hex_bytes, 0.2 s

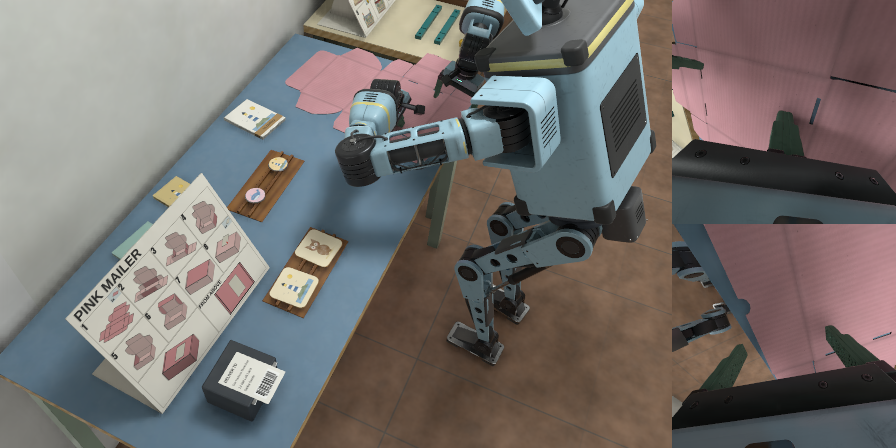R 353 1206 1477, -12 99 9, -80 -15 58, 110. L 188 1224 1409, 29 86 42, -51 50 -70, 0. Base. Camera 2041, 0 77 64, 100 0 0

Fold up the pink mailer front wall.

7B37908117C380B8050008357E8811800800800FFF800800800
